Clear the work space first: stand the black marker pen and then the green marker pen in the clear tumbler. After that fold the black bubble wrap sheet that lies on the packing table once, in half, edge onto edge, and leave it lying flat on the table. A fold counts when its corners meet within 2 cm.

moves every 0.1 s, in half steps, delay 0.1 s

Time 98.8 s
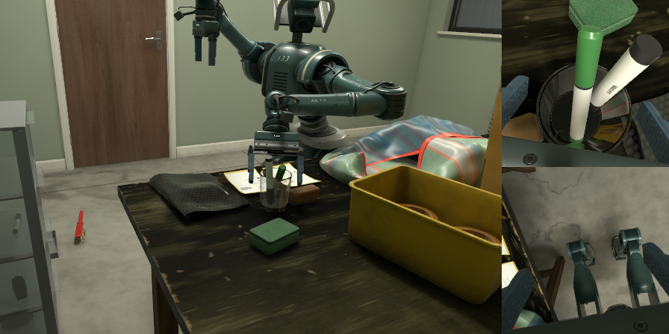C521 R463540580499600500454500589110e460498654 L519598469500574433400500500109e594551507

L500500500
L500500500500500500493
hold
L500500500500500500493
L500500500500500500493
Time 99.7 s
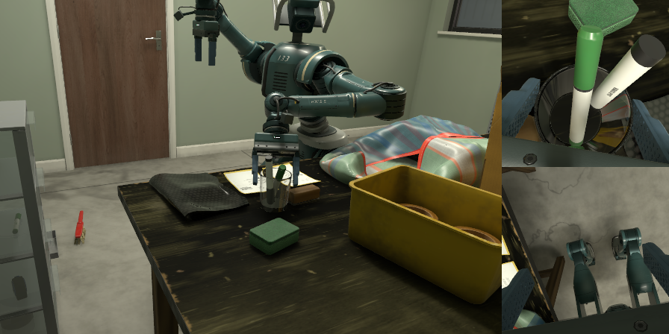C521 R463540580499600500454500589110e460498654 L519598469500574433400500500088e594551507

L500500500500500500493
L500500500500500500493
hold
hold
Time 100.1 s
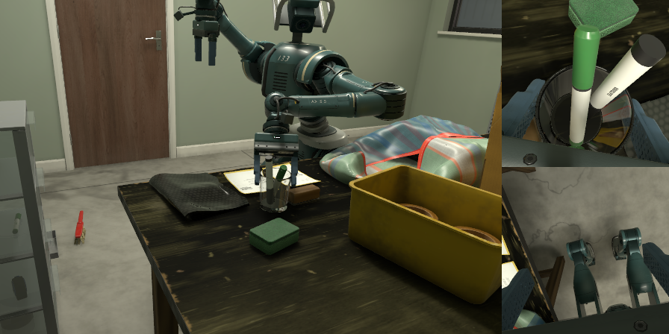C521 R463540580499600500454500589110e460498654 L519598469500574433400500500079e594551507

L500500500500500500493
L500500500500500500504
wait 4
L500476500
L500450496
L506428472498502500500
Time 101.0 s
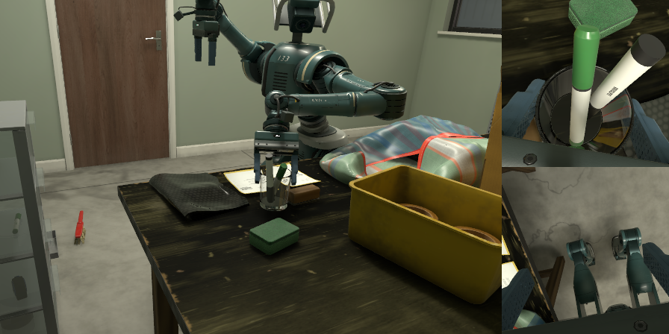C521 R463540580499600500454500589110e460498654 L519595469500575433400500500079e594551507

L514428449498506500500
L524450420500510500500
L528478404500512500500
L530494394498512500500
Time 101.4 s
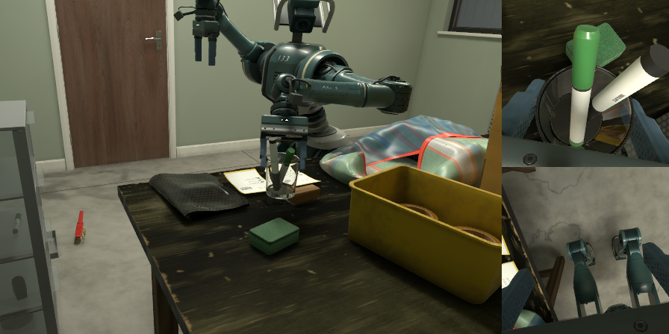C521 R463540580499600500454500589110e460498654 L523584456497575434400500505079e597547509

L530498396498512500500
L532498394500512500500
L530500396500512500500
L530500394500512500500
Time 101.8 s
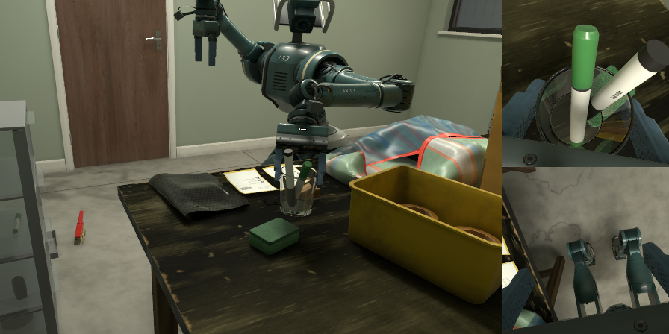C521 R463540580499600500454500589110e460498654 L529584434491575434401500513079e599546509

L530500396498512500500
L528502400498512502500
L525508408498512500500
L520526427500510500500e453520486
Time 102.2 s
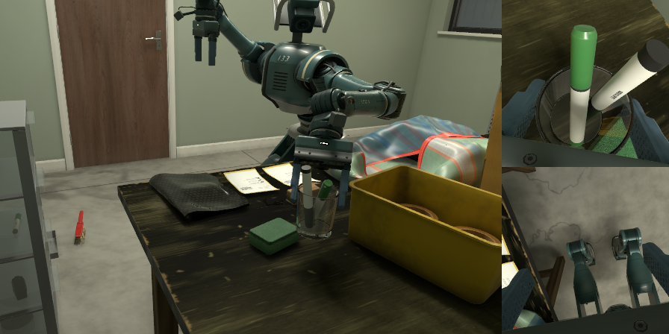C521 R463540580499600500454500589110e460498654 L536584413485574435402500522079e592550507

L512544455
L506550478498502500500
L500550494
L498540500
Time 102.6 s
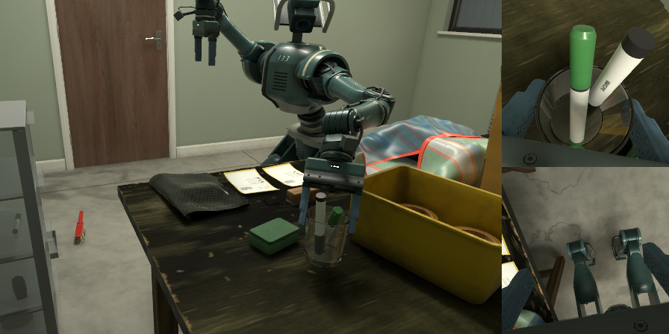C521 R463540580499600500454500589110e460498654 L538593404483574435403500526079e585554505

L498528502
L502514502
hold
hold
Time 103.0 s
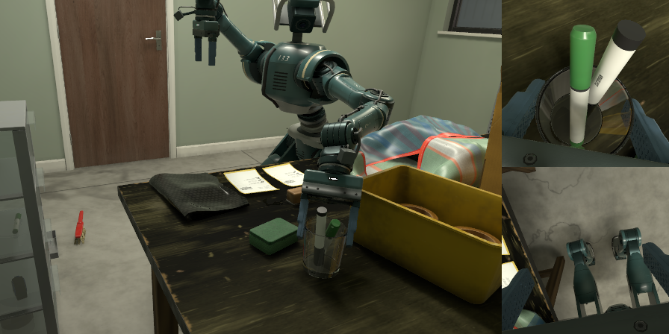C521 R463540580499600500454500589110e460498654 L538598404483574435403500526079e585556505

L500504500502500500525
hold
L500500500500500500500
hold
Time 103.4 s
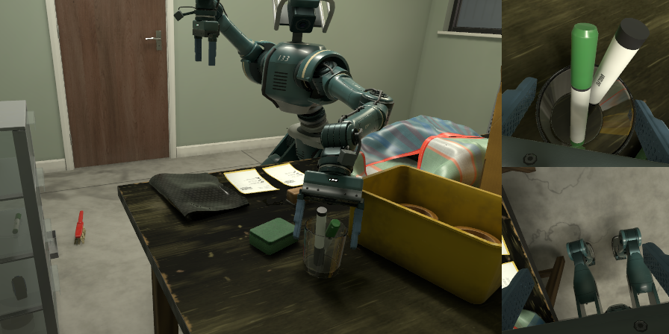C521 R463540580499600500454500589110e460498654 L538598404483575436403500526099e585556505

hold
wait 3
L503482514
L505464533
L506446555502498502500
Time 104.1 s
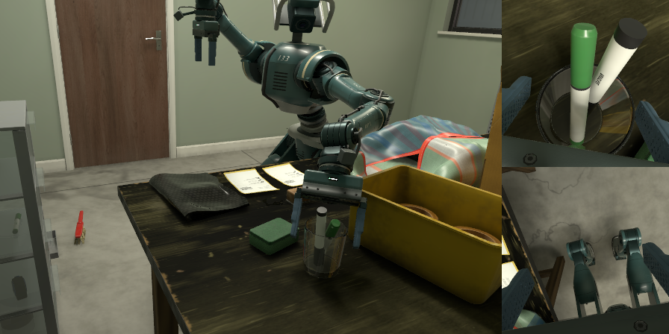C521 R463540580499600500454500589110e460498654 L538597405483574435403500526104e586555505

L498442572504496506500
L479452585509492517500
L459468593512490523500
L446480596514488527500
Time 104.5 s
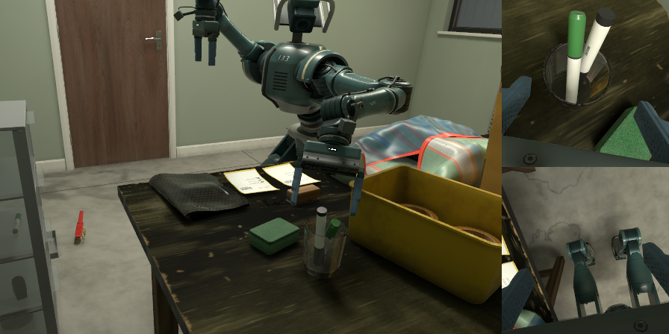C521 R463540580499600500454500589110e460498654 L537586419481575436403494522104e598546509

L444482596516486527460
L444486596516484527460
L443490594516486529460
L442498596516486529500
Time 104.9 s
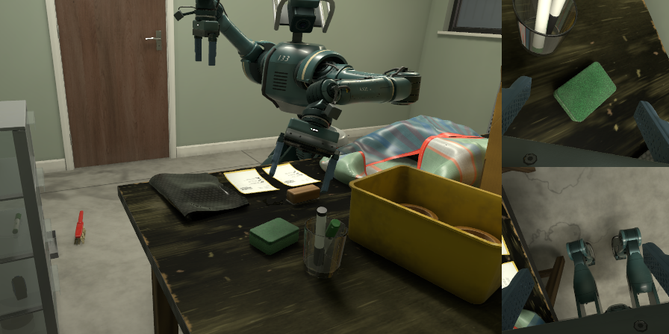C521 R463540580499600500454500589110e460498654 L528583436473576441404477513104e604541512

L442508596518486529500
L445520594516484529460
L449530592516484529460
L451540590516486529460
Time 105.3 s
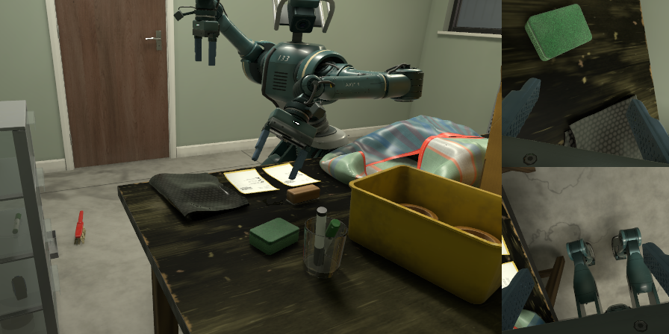C521 R463540580499600500454500589110e460498654 L515584458462575446411454497083e606540513

L451546586516486529460
L453550587516486529465
L453548585516484529500
L455544583516484529500
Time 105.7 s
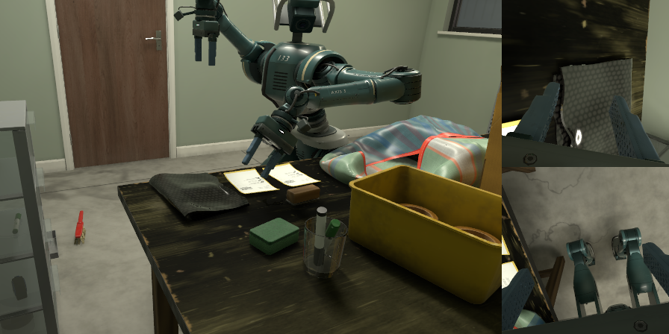C521 R463540580499600500454500589110e460498654 L504593477452572450424438483047e604541512

L458542577514486527500
L467532560510490521500
L476524544509492515500
L488512523
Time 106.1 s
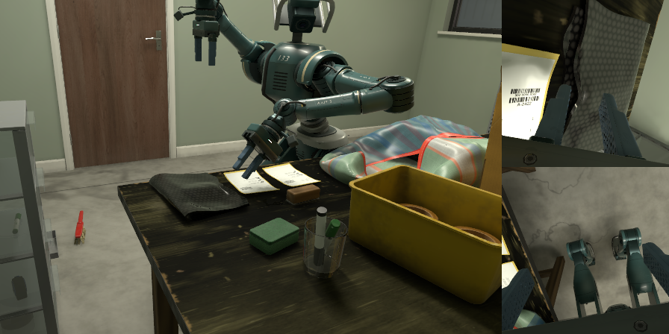C521 R463540580499600500454500589110e460498654 L496601492444567451439427470030e599547509

hold
hold
hold
hold
L489508491500498500492
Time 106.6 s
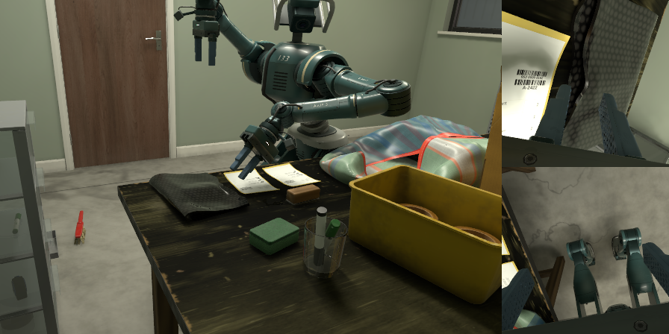C521 R463540580499600500454500589110e460498654 L494603495443566452442426467030e597549509

L479518484502498498500
L475522482502498496500
L475520482502496496500
L475518482
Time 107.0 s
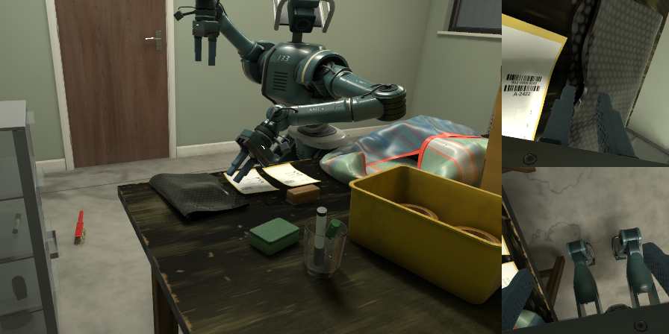C521 R463540580499600500454500589110e460498654 L491606493444567452441427466022e594552507

L479518484500498498500
L489512489500498498500
L496504496
hold
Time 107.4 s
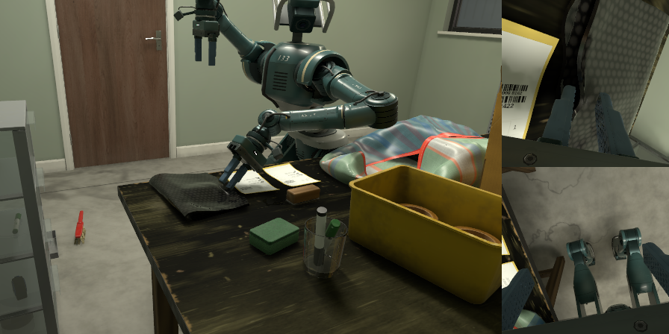C521 R463540580499600500454500589110e460498654 L487609490446569451440428464022e589557506

hold
L492500501
L486500501e484504497
L482500499e482506497
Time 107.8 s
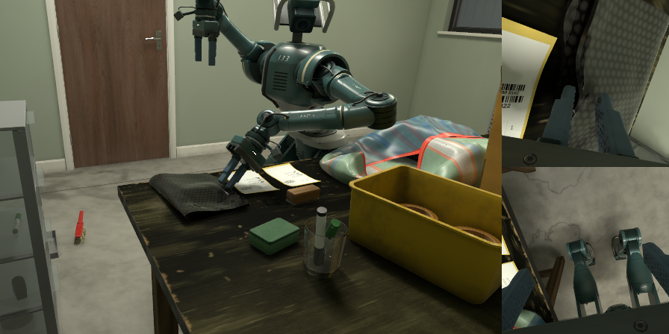C521 R463540580499600500454500589110e460498654 L486609490446569451441428464022e589557506

L484500497e484506497
L494508502
L504510504
hold
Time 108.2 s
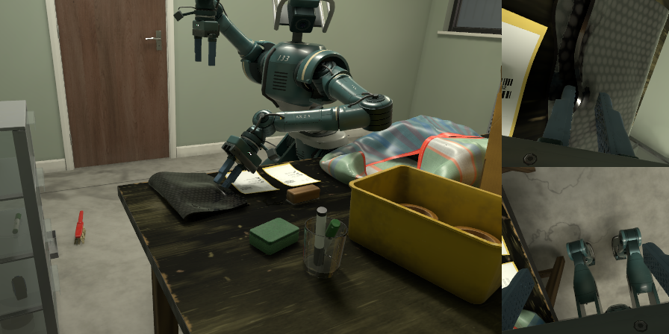C521 R463540580499600500454500589110e460498654 L484610490446569451441428464021e586558506

hold
hold
L502508502500500498479
hold
hold
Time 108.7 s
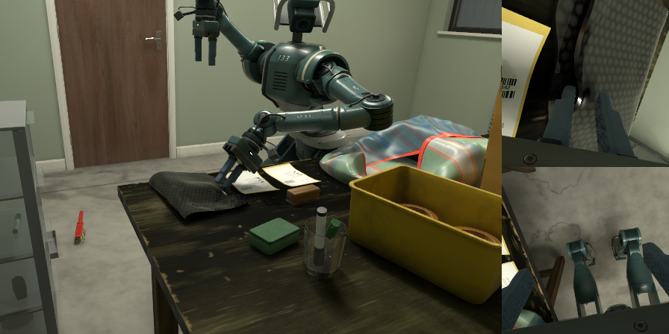C521 R463540580499600500454500589110e460498654 L484610490446568451441428464019e586558506

hold
hold
hold
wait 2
L503484490500502504500
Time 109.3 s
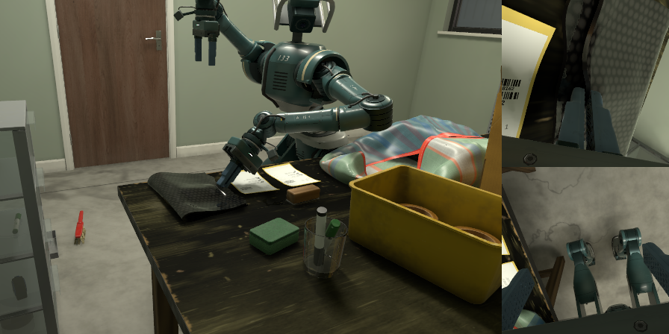C521 R463540580499600500454500589110e460498654 L484611490447569451440428464004e586558506

L503470482498506506500
L502468474498508506500
L502476468498510504500
L505486462498512502500
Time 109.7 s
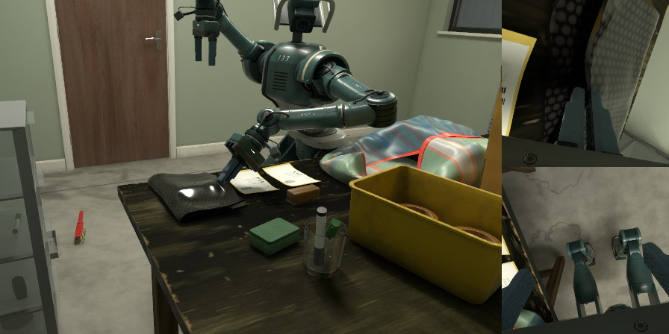C521 R463540580499600500454500589110e460498654 L485606487443567452441426467004e589556506

L507490462498512500500
L504496478500506502500
L502500496
L501506512498496502500
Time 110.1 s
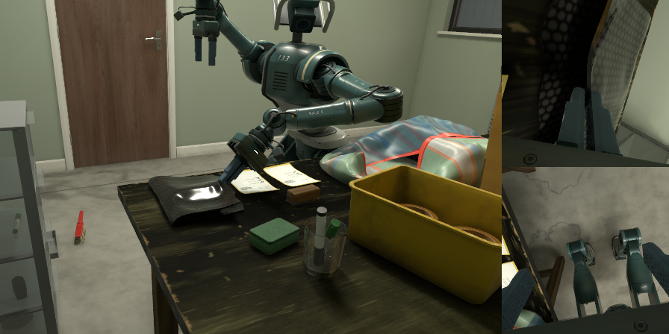C521 R463540580499600500454500589110e460498654 L486604480439566456440425471004e592553507

L500506520498492502500
L498508522498490504500
L500508520498492504500
L503512516
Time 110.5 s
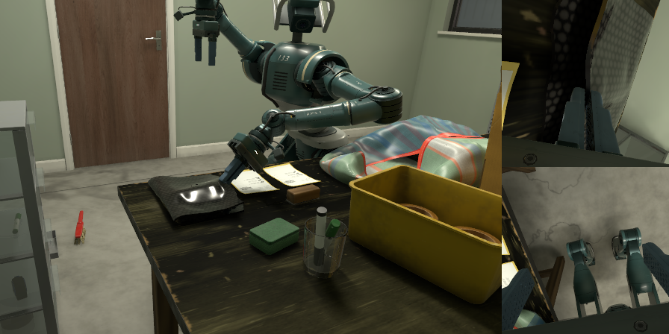C521 R463540580499600500454500589110e460498654 L486605483440565453442424470004e592554507

L505514512500496500500
L507516511
L505516510500498500500
L504510506
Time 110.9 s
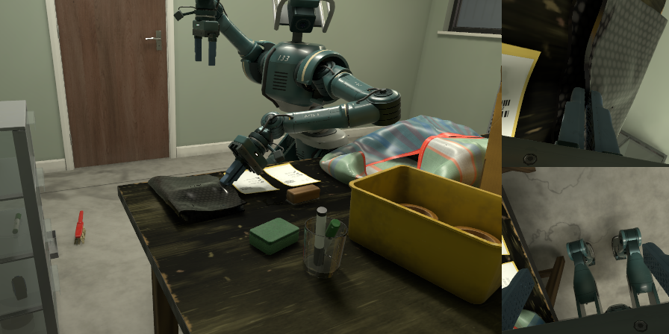C521 R463540580499600500454500589110e460498654 L487608487441564450444423468004e591555507

hold
hold
hold
L500500502500494502500
L502500504500490502500
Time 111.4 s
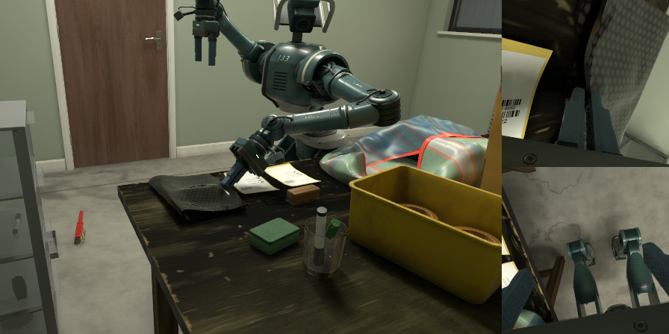C521 R463540580499600500454500589110e460498654 L487609487442564450444424468004e591555507

L501502508500490500500
L500502506500492500500
hold
L500500502500498500524
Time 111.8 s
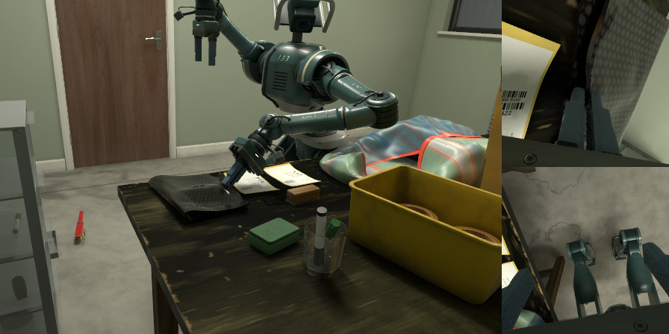C521 R463540580499600500454500589110e460498654 L487609489445563446447423464004e589557506

L500498500
L500496500
hold
hold
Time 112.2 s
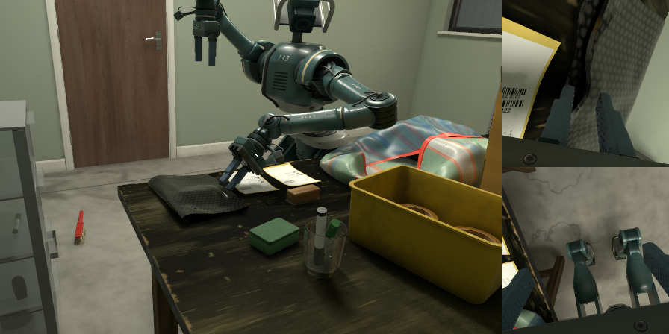C521 R463540580499600500454500589110e460498654 L487609489445563446447423464028e589557506

hold
L513490511
L522480522502502498500
L513476533507504490500
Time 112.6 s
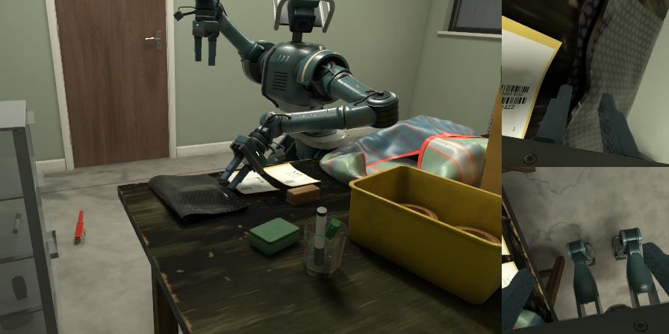C521 R463540580499600500454500589110e460498654 L489608490445564446447423464028e590556506

L493476540513506485531
L472478550520510479500
L463476557524514476500
L459474559524514474500e427522486
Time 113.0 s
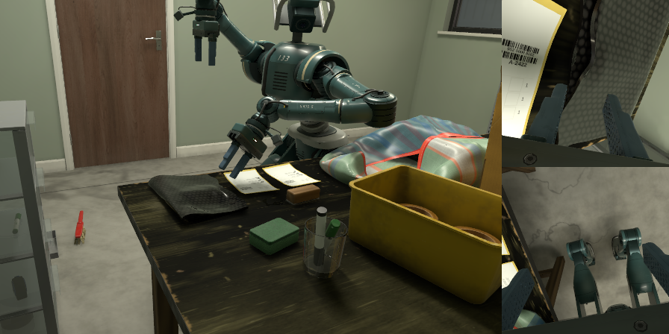C521 R463540580499600500454500589110e460498654 L488603498449573454438432460038e588556506

L459474559524514474500e419516488
L461476557524514474500
L464476555524512476500
L470478546520510479500
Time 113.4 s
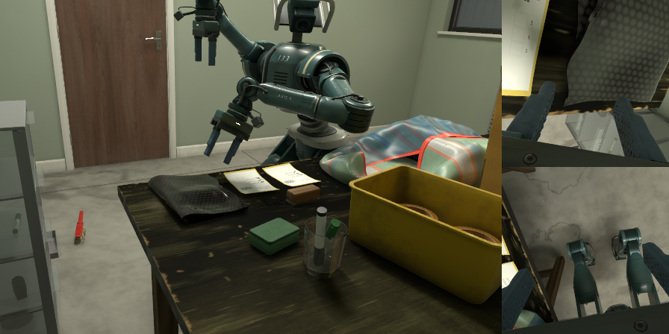C521 R463540580499600500454500589110e460498654 L478597511463589475422455457059e572560503

L479484533513508487500
L491494515507504492500
hold
L500500500
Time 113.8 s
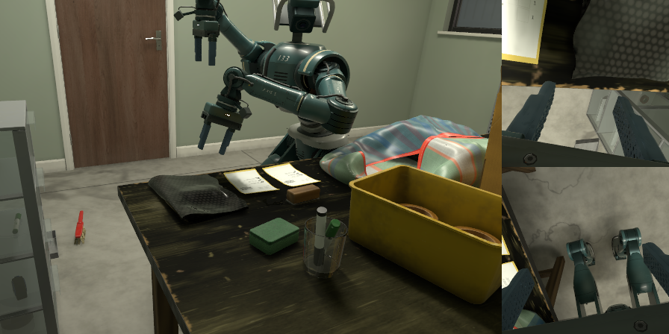C521 R463540580499600500454500589110e460498654 L475595517470594484416466457059e561561504

hold
L502498498500500500520
L512484501
L526466504500500498500
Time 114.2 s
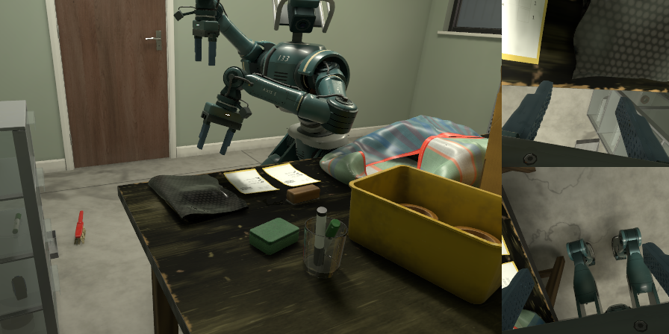C521 R463540580499600500454500589110e460498654 L475594517470594485416466457069e561561504

L540446507502500496500
L550432508502500494500
L554428508502500494500
L549434510502500494500
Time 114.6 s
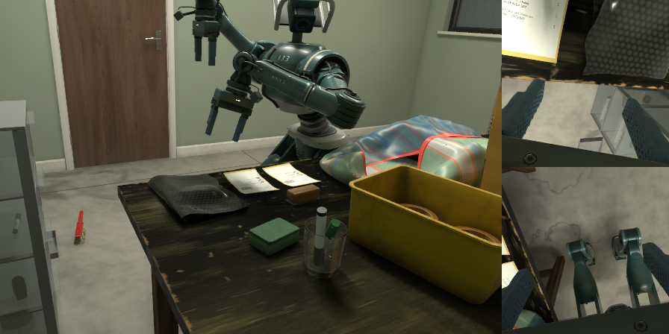C521 R463540580499600500454500589110e460498654 L482584518472595485415468457079e565557503

L540446507502500496500
L528462504502500496500
L514482501
L504494500
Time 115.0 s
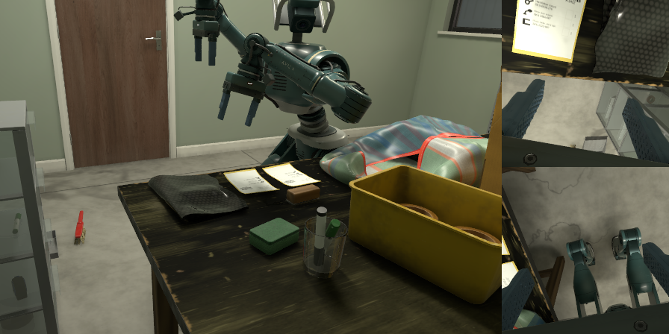C521 R463540580499600500454500589110e460498654 L491572520475596487415472456079e568553502

hold
hold
hold
hold
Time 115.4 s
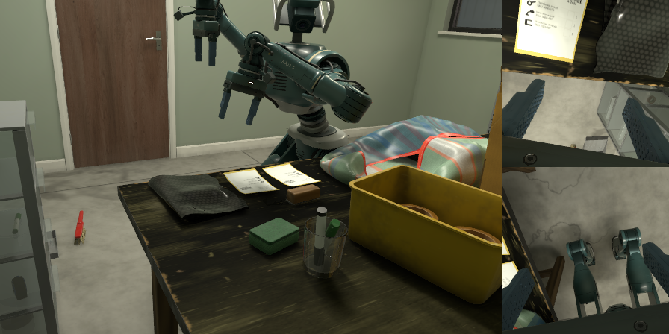C521 R463540580499600500454500589110e460498654 L492572520475596487414472456079e568552502

hold
hold
hold
hold
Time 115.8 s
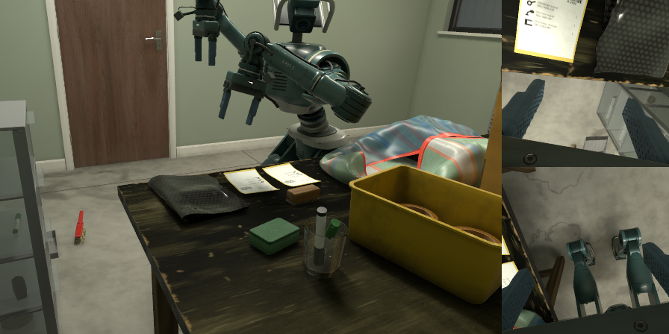C521 R463540580499600500454500589110e460498654 L491572520475596487414472456079e568552502

done
